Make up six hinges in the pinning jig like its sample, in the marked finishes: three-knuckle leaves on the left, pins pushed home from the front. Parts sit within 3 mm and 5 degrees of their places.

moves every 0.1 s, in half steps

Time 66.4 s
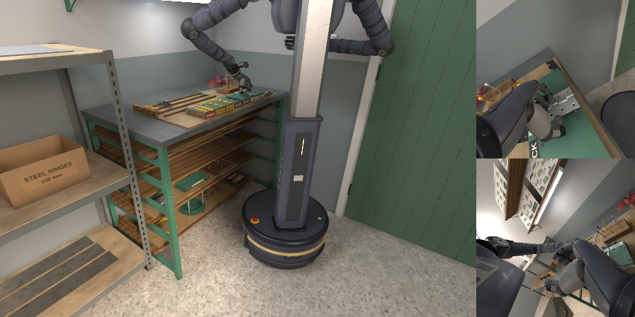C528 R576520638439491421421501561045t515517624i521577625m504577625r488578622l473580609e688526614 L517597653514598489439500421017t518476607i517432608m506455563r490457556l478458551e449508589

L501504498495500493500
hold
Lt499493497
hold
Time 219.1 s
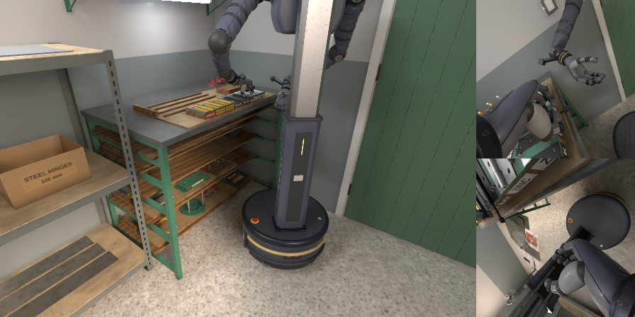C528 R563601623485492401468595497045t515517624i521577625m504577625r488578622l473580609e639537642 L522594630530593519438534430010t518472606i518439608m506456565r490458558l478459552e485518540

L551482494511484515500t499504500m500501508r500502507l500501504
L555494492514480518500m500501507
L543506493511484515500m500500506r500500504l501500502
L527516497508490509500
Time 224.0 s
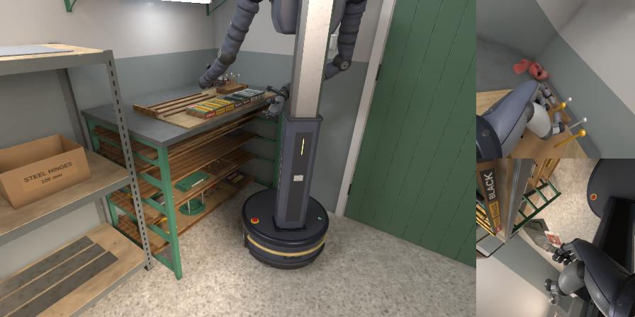C528 R541597586453474415477596484045t515517624i521577625m504577625r488578622l473580609e640546621 L486586710591510539539500408008t518470606i518436608m506457574r490460566l479461559e489539616

Lt500499500i500505500
Lt500499500i500505500
Lt500497500i501506499
Lt500496500i501506500
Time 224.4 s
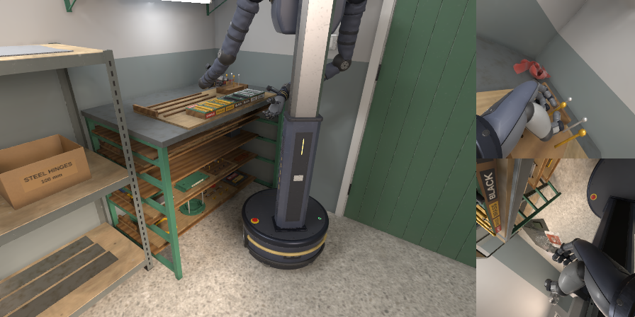C528 R541597586453474415477596484045t515517624i521577625m504577625r488578622l473580609e640546621 L487587710592510539539500408003t518467606i518442608m506457574r490460566l479461559e489539616

Lt500496500i501505500
Lt500497500i501505500
Lt500497500
Lt500499500i500502499
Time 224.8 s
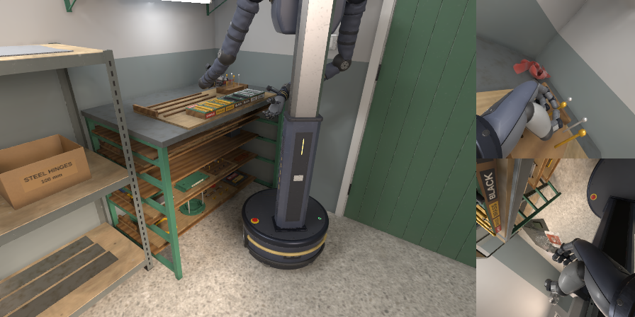C528 R541597586453474415477596484045t515517624i521577625m504577625r488578622l473580609e640546621 L487587710592510539539500408000t518464607i520448608m506457574r490460566l479461559e489539616

L500498500t500500498i500502498m500500499r500500499
L500494500t500498498i500503498m500500497r500500498l500500498
L500488500r500500497
L501482498t501495498i501505498m500500497r500500497l500500497
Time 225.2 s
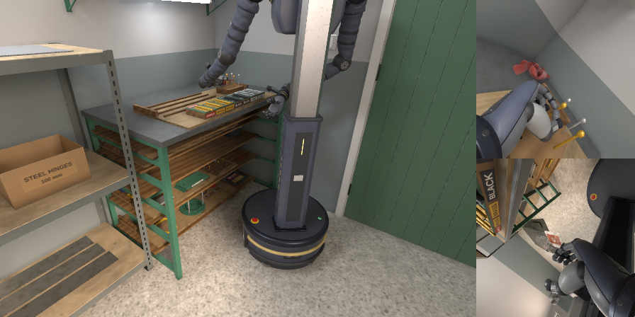C528 R541597586453474415477596484045t515517624i521577625m504577625r488578622l473580609e640546621 L486585710591510539539500408000t517464606i519449608m506456572r490460564l479460558e489540615

L501474498t501494497m500500497r500500497
L500466500t501493497i501506497m500500497r500500497l500500498
L500460497t501492496i501506496m500500497r500500497l500499498
L496448489500502506500t501491496i501507495m500500497r500500497l501499498
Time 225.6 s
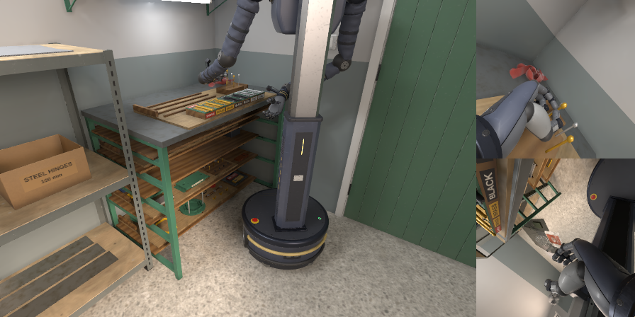C528 R541597586453474415477596484045t515517624i521577625m504577625r488578622l473580609e640546621 L486578710591511539539500408000t518464606i519449608m506456568r490460561l478460555e490541608

L495438472504506514500i501508495m500500497l501499498e476498436
L497438439506514532500t501491495m500500497r500499498l500499498
L501446408509522548500
L514454393514526554500i499508494m500499498r500499498l500499498
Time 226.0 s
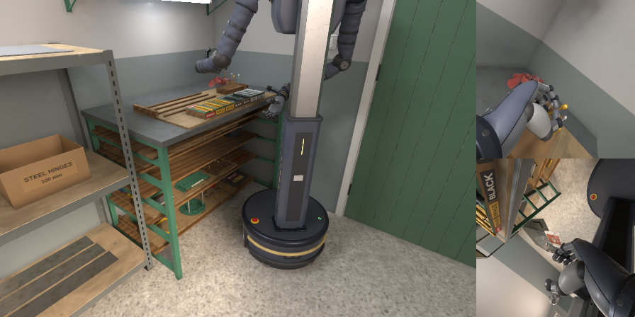C528 R541597586453474415477596484045t515517624i521577625m504577625r488578622l473580609e640546621 L486566697590531531529511405000t518463606i522449608m506456565r490459558l478459553e482539589

L530464390516528554500
L540478391516528551500
L544492392517526547500m500499499r500499499
L545504391517524541500
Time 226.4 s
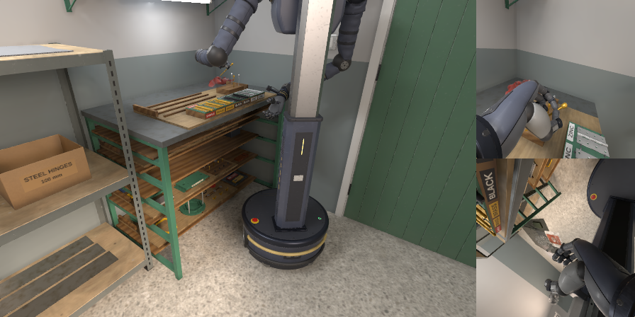C528 R541597586453474415477596484045t515517624i521577625m504577625r488578622l473580609e640546621 L493562672576562520501529404000t517464606i519449608m506455564r490459557l478458551e481533566

L542514388515522537500
L535522387514522533500i502508495r499499499
L529526388513520527500e540462415
L525530389511518523500
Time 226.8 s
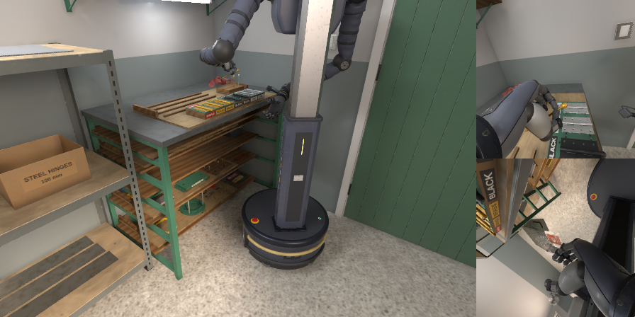C528 R541597586453474415477596484045t515517624i521577625m504577625r488578622l473580609e640546621 L500566650562577517480536409000t517464606i519449608m506455563r490458556l478458551e489526545

L521532388510516522500
L518534388508514521500
L514536387508514521500
L511536387508514518500
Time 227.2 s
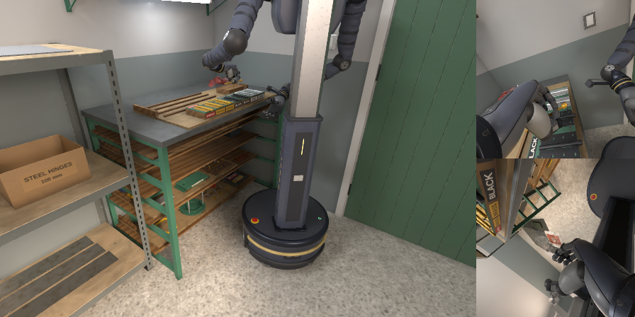C528 R541597586453474415477596484045t515517624i521577625m504577625r488578622l473580609e640546621 L504575622548586517462538416000t517464606i519449608m506455563r490457556l478458551e502516530

L507538386507512517500
L504538386507512517500
L503538388507512514500
L500538388505512512500
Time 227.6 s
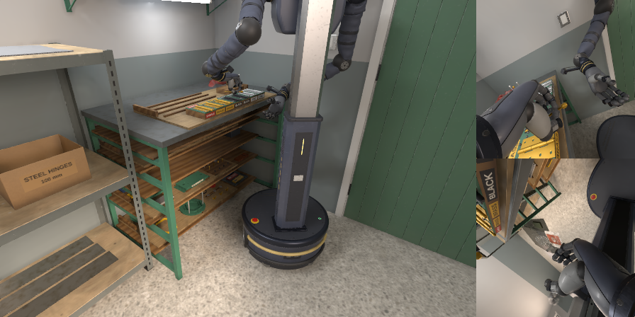C528 R541597586453474415477596484045t515517624i521577625m504577625r488578622l473580609e640546621 L505583596538591518450537422000t518464606i519449608m506455563r490457556l478458551e514507521

L497538388505510512500
L493540396505510512500
L493542411504508511500
L488544450502506507500
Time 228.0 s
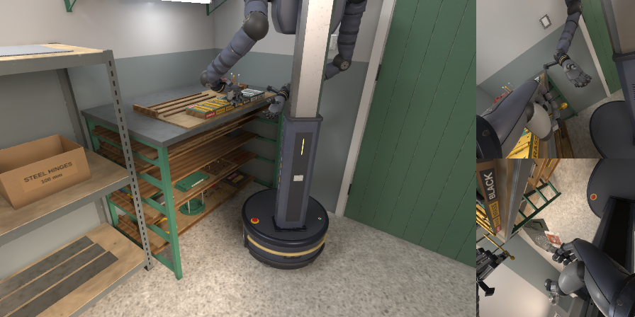C528 R541597586453474415477596484045t515517624i521577625m504577625r488578622l473580609e640546621 L504592574531593520442535427000t518464606i519449608m506455563r490457556l478458551e519503519

L484544488
L488530505
hold
hold
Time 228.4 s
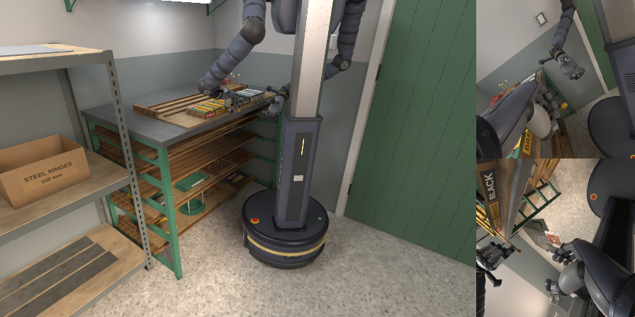C528 R541597586453474415477596484045t515517624i521577625m504577625r488578622l473580609e640546621 L501598572531593520440535428000t518464606i519449608m506455563r490457556l478458551e516507522

hold
L500500500
hold
L497500503500502500500
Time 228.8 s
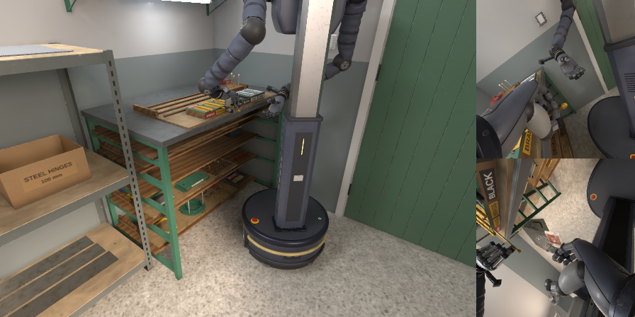C528 R541597586453474415477596484045t515517624i521577625m504577625r488578622l473580609e640546621 L502598572531593519440535428000t518464606i519449608m506455563r490457556l478458551e516507521

L496498502502506501500
L496498502502508501500
L497498503501506498500
L499498502501504498500
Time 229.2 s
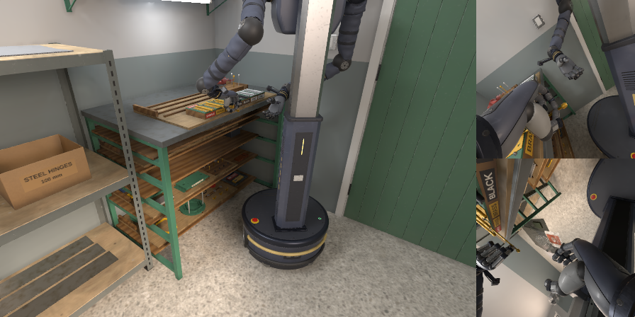C528 R541597586453474415477596484045t515517624i521577625m504577625r488578622l473580609e640546621 L501598573531593519437535431000t518464606i519449608m506455563r490457556l478458551e514507522

L500500500
hold
hold
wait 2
L499498502
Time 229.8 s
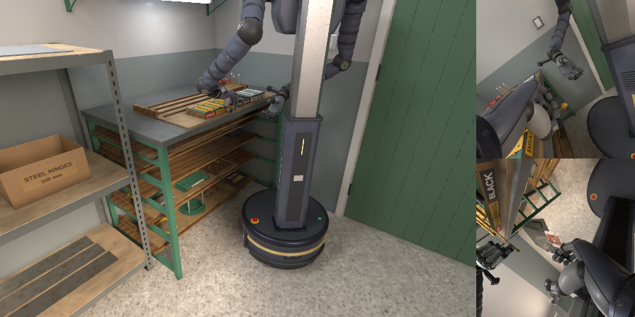C528 R541597586453474415477596484045t515517624i521577625m504577625r488578622l473580609e640546621 L501598573532593519436536432000t518464606i519449608m506455563r490457556l478458551e514507522

L497498503
L497500503
L497500503
L495500503
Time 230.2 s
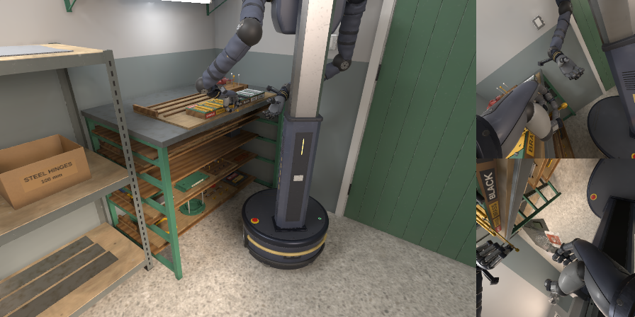C528 R541597586453474415477596484045t515517624i521577625m504577625r488578622l473580609e640546621 L500598573532593519436536432000t518464606i519449608m506455563r490457556l478458551e513508522

L495500503
L495500503
hold
hold
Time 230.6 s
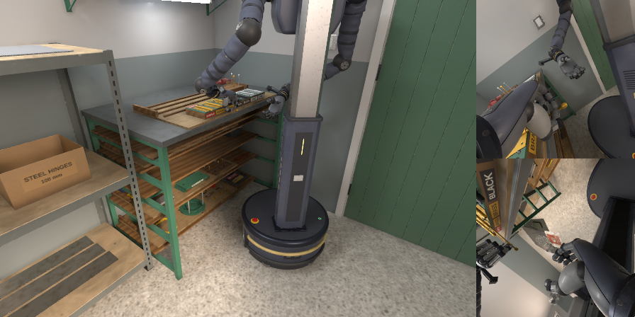C528 R541597586453474415477596484045t515517624i521577625m504577625r488578622l473580609e640546621 L499598574532593519436536432000t518464606i519449608m506455563r490457556l478458551e513508522

hold
L497500503
L495500506
L491500508
L488500508
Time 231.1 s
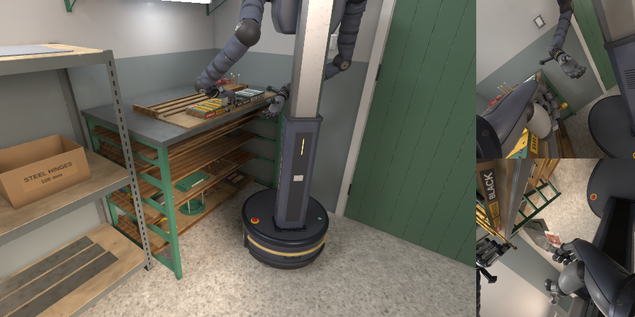C528 R541597586453474415477596484045t515517624i521577625m504577625r488578622l473580609e640546621 L498598575532593519436536432000t518464606i519449608m506455563r490457556l478458551e512509523

L489500509
L489500509
L485498511
L481498513
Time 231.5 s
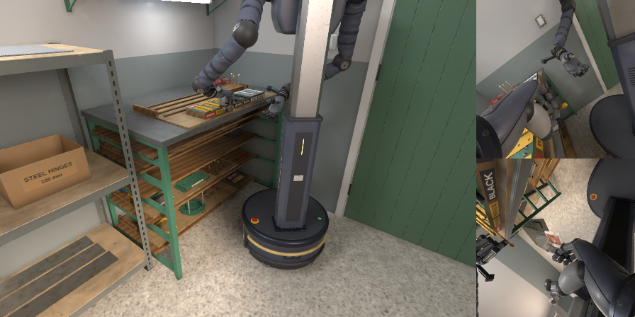C528 R541597586453474415477596484045t515517624i521577625m504577625r488578622l473580609e640546621 L495598577532593519436536432000t518464606i519449608m506455563r490457556l478458551e509510524

L482500514
L482500514
L481500515
L481500515
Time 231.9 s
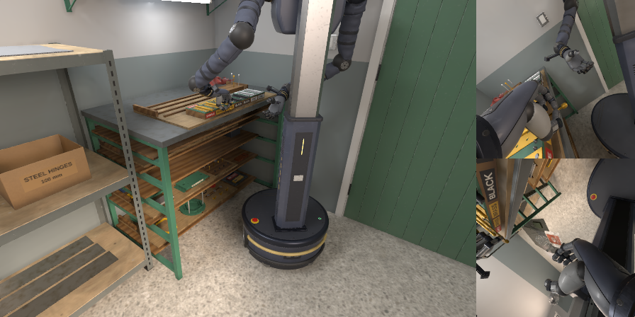C528 R541597586453474415477596484045t515517624i521577625m504577625r488578622l473580609e640546621 L491598580532593519436536432000t518464606i519449608m506455563r490457556l478458551e506511526

L480500514t501490494i501507496
L480500514
L485500511
L491498508
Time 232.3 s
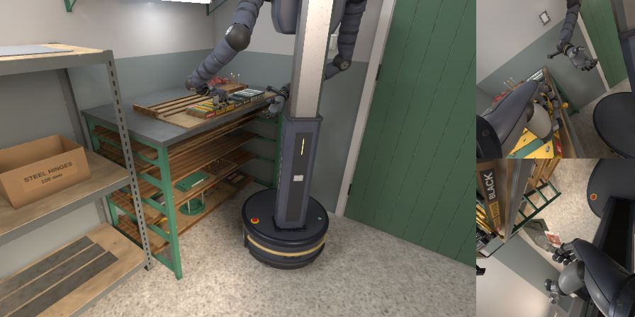C528 R541597586453474415477596484045t515517624i521577625m504577625r488578622l473580609e640546621 L487598583532593519437536431000t519464606i521449609m506455563r490457556l478458551e503513527

hold
hold
hold
L500500503t500495497i499505497
Lt500501500i500501500
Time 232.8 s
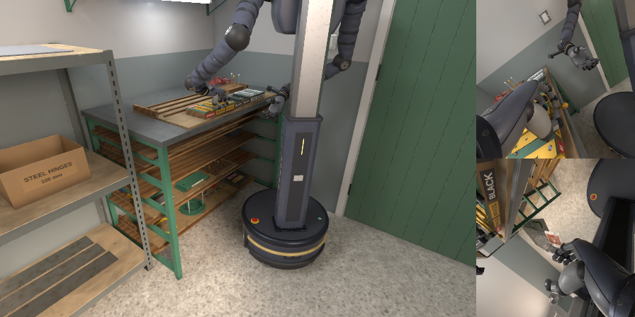C528 R541597586453474415477596484045t515517624i521577625m504577625r488578622l473580609e640546621 L486598584532593519437536431000t519464606i521449609m506455563r490457556l478458551e502513528

L499500502t500502500i500498500
L498496499t500503500i501497501
L497490497t500504500i501495500
L500484494500498503500t499510501i499486500m500501504r500502503l500500502
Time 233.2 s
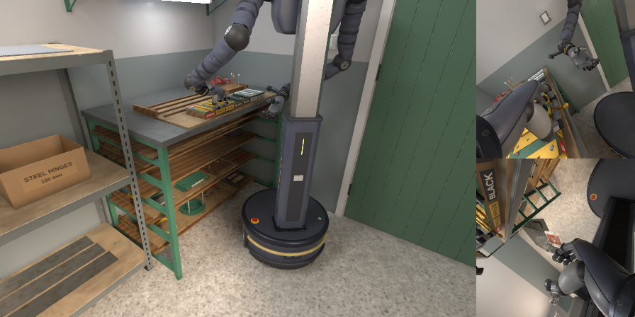C528 R541597586453474415477596484045t515517624i521577625m504577625r488578622l473580609e640546621 L486597584532593519436536432001t519467606i521446609m506455563r490457556l478458551e502513527

L515478495503494505500t499509500i499486499m500500506r500502506l501502505
L535476496506490508500t499505500i497489499m500500506r500502506l500501503
L551482494509484514500m500500506r500500503l501502505
L556492491511480515500i498499500m500501505r500500502l500501504
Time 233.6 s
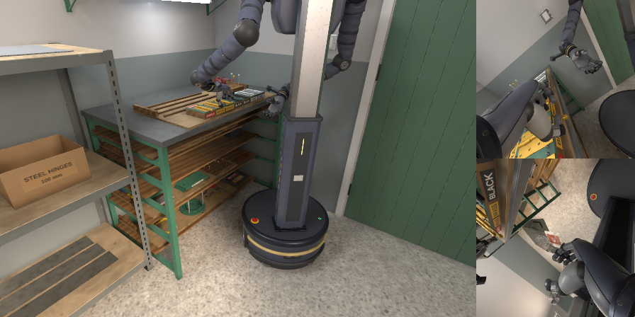C528 R541597586453474415477596484045t515517624i521577625m504577625r488578622l473580609e640546621 L490593583526594523438534429016t518474606i520433608m506455569r490460562l478459555e514508522

L546508493511484512500i498500500m500501504r500500502l501502503
L528520495506490508500l500500502e538496499
L510524501r500500502e506502502
L495522503500498500500r500500502l500500501e492510506
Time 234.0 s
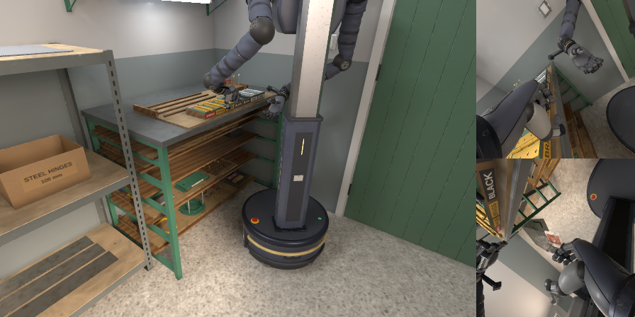C528 R542597586453474415477596484045t515517624i521577625m504577625r488578622l473580609e640546621 L499596582515594531443534425015t518474606i517432608m506456574r490460564l478461559e524507522

L486516509m500500501
L484508512
L481502515
L478500516
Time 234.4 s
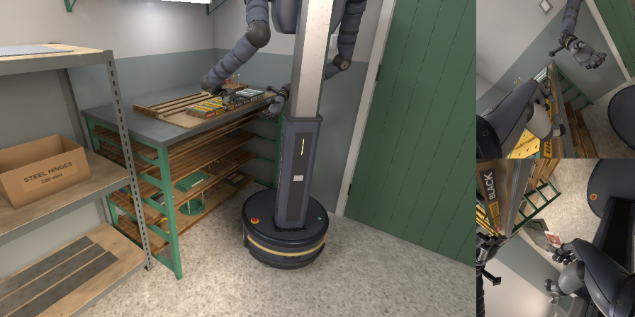C528 R541597586453474415477596484045t515517624i521577625m504577625r488578622l473580609e640546621 L495598585515594531444534425015t518474606i517432608m506456574r490460566l478461560e521510523

L477500517
L478500516
L484500512
L489498509
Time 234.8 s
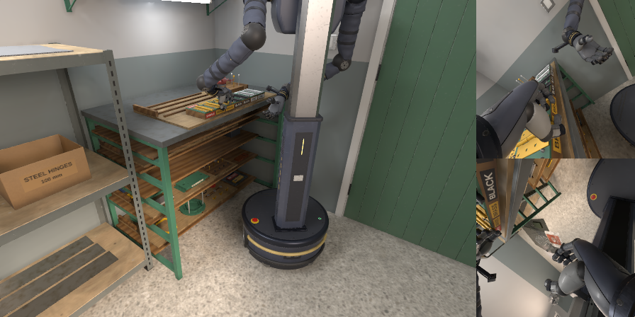C528 R541597586453474415477596484045t515517624i521577625m504577625r488578622l473580609e640546621 L490598588515594531444534425015t518474606i517432608m506456574r490460566l478461560e517512525

L492498506
L493500505
hold
Lt499500500
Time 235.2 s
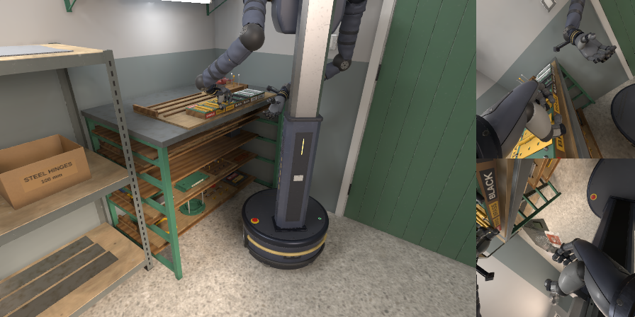C528 R541597586453474415477596484045t515517624i521577625m504577625r488578622l473580609e640546621 L489598589515594531444534424015t519474606i517432608m506456574r490460566l478461560e516512525

L499500502t498500500
R500500500
L500496500
L511480494t497500500
L515460492503502497500
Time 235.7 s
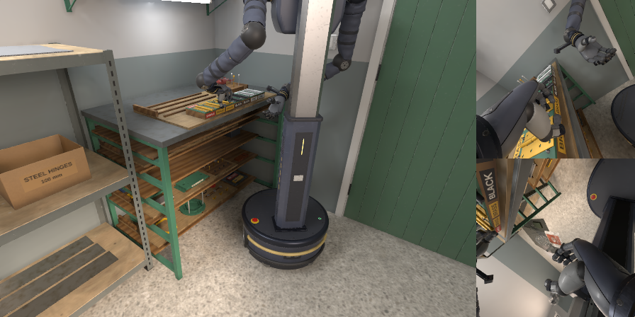C528 R541597586453474415477596484045t515517624i521577625m504577625r488578622l473580609e640546621 L491595588515594531444534425015t516474606i517432608m506456574r490460566l478461560e517511524

L490446518505502483500t499500500
L457440552506504466500t501500500
L436444579508504454500
L428448591508504448500e386538557
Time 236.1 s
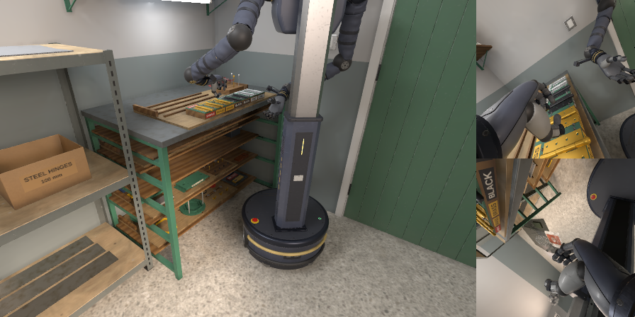C528 R541597585453474415477596484045t515517624i521577625m504577625r488578622l473580609e640546621 L482582601540584536454552428014t517474606i517432608m506456574r490460566l478461560e504513527

L431450597506504447500e391538570
L440450599505502449500e408540581
L450450603502500449500e424538587
L459454605498498448500e439534590
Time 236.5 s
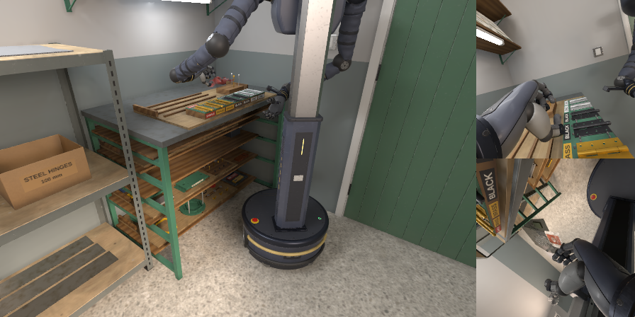C528 R541597585453474415477596484045t515517624i521577625m504577625r488578622l473580609e640546621 L470570623570561537478568430014t517474606i517432608m506456574r490460566l478461560e483521545

L470460610494494447500e459534586
L485466614488490447500e478534577
L509480617483484450500e508540558
L533494614477478453500e540548543
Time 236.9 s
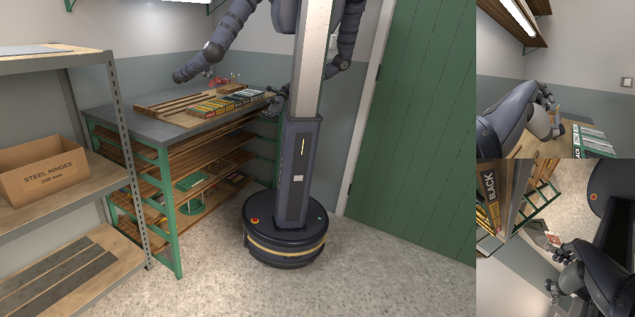C528 R541597586453474415477596484045t515517624i521577625m504577625r488578622l473580609e640546621 L469563649586533539512563423014t517474606i517432608m506456574r490460566l478461560e477529562

L552510607473472458500
L563526601469468462500
L566542595468464464500
L560554592467464465500
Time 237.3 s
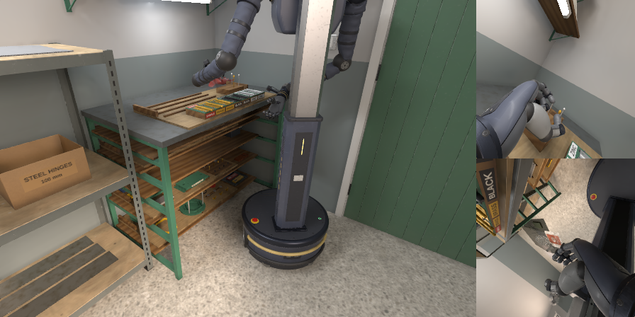C528 R541597585453474415477596484045t515517624i521577625m504577625r488578622l473580609e640546621 L482569672583517554546535418014t517474606i517432608m506456574r490460566l478461560e490538567

L550564594465466464500
L540570594467468465500e541526541
L537566585474474472500
L535556573480484480500
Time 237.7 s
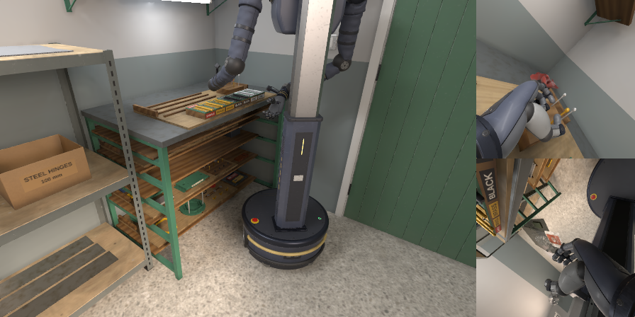C528 R541597586453474415477596484045t515517624i521577625m504577625r488578622l473580609e640546621 L490582692574510567566504425014t517474606i517432608m506456574r490460566l478461560e500545577

L538536554488492489500
L535518536e513506527
L529508525e507504517
L520504517e508504512
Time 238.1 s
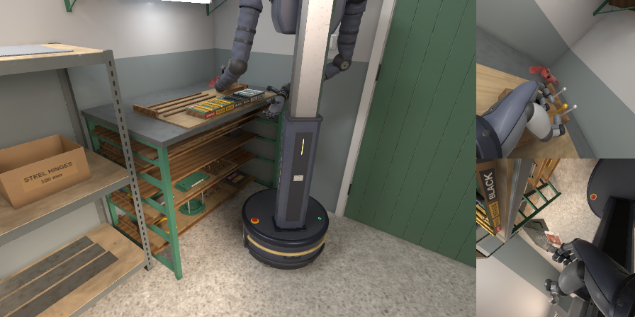C528 R541597586453474415477596484045t515517624i521577625m504577625r488578622l473580609e640546621 L497586700573510568568500427014t517474606i517432608m506456574r490460566l478461560e503546585

L511502509e506502505
Le502500501
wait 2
L501500498t501495500i501505500
L503502500
